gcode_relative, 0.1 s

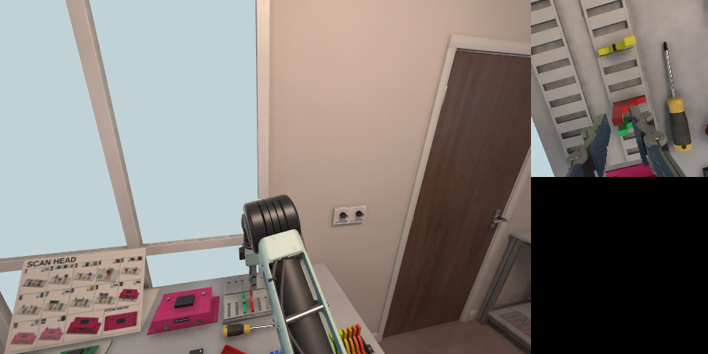R 604 56 131, 0 -1 -100, -100 0 0, 27. Base. Camera 12 118 757, 94 -18 -28, -19 -98 0

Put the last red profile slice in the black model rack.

G91 G1 X0.0 Y0.4 Z-7.9 A0.2 B0.3 C0.0 S27.2
